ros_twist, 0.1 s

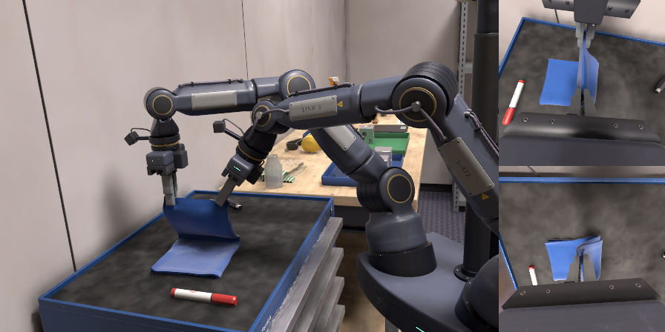R 567 -336 132, 1 1 -100, -63 -77 -2, 5. L 470 -263 134, 45 -36 -82, -63 -78 0, 4. Camera 802 708 491, -37 -89 -27, -91 40 -7

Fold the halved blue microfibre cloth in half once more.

right_twist: {linear: {x: 0.000, y: 0.000, z: 0.000}, angular: {x: 0.00, y: 0.00, z: 0.00}}
right_gripper: {position: 0.001}
left_twist: {linear: {x: 0.000, y: 0.000, z: 0.000}, angular: {x: 0.00, y: 0.00, z: 0.00}}
left_gripper: {position: 0.001}
